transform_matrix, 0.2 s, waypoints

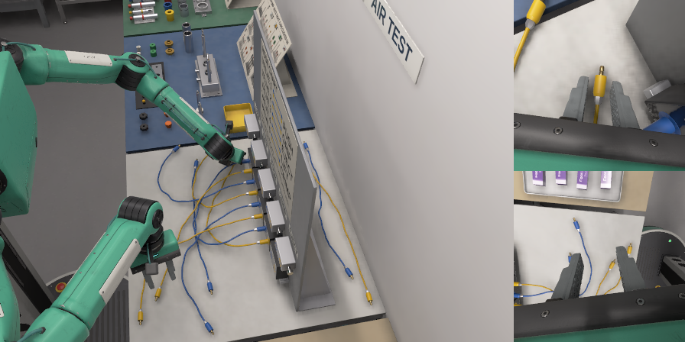R 433 -349 333, 5 -16 -99, -97 -25 -1, 40. L 705 271 25, 34 46 -82, 80 -60 0, 27. Base. Camera 540 -935 1355, 13 64 -76, 98 -19 0
right matrix: 0.248 -0.968 0.048 0.433 -0.954 -0.253 -0.164 -0.349 0.171 -0.005 -0.985 0.333; gripper: 0.040
left matrix: 0.495 0.798 0.343 0.705 0.656 -0.602 0.455 0.271 0.570 -0.001 -0.822 0.025; gripper: 0.027
base: 0.000 0.000 0.000

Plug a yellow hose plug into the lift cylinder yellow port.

right matrix: 0.248 -0.968 0.048 0.433 -0.954 -0.253 -0.164 -0.348 0.171 -0.005 -0.985 0.334
left matrix: 0.496 0.797 0.344 0.704 0.655 -0.604 0.454 0.271 0.570 0.000 -0.822 0.016
